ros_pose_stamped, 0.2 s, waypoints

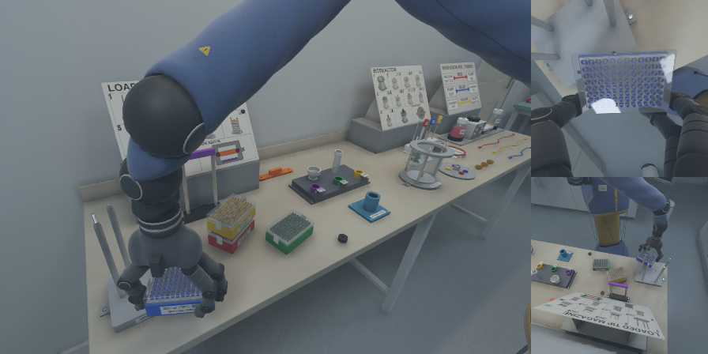R 714 180 98, 0 1 -100, -83 -55 -1, 101, tips 0 -63 177, 15 75 177, -15 45 178. Base. Camera 433 357 542, 44 -74 -50, -85 -53 4
pose: {position: {x: 0.7140, y: 0.1797, z: 0.0984}, orientation: {x: -0.881, y: 0.473, z: 0.002, w: 0.005}}
gripper: {position: 0.1008}
thumb: {thumb_x: 0.0000, thumb_y: -0.0633, thumb_z: 0.1766}
index: {index_x: 0.0152, index_y: 0.0751, index_z: 0.1767}
middle: {middle_x: -0.0152, middle_y: 0.0450, middle_z: 0.1783}
base: {forward: 0.0000, left: 0.0000, turn_left: 0.000}

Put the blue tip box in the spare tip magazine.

pose: {position: {x: 0.7268, y: 0.1907, z: 0.0883}, orientation: {x: -0.919, y: 0.395, z: 0.001, w: 0.008}}
gripper: {position: 0.0863}
thumb: {thumb_x: 0.0000, thumb_y: -0.0422, thumb_z: 0.1759}
index: {index_x: 0.0152, index_y: 0.0418, index_z: 0.1775}
middle: {middle_x: -0.0152, middle_y: 0.0450, middle_z: 0.1782}
base: {forward: 0.0001, left: 0.0000, turn_left: 0.000}
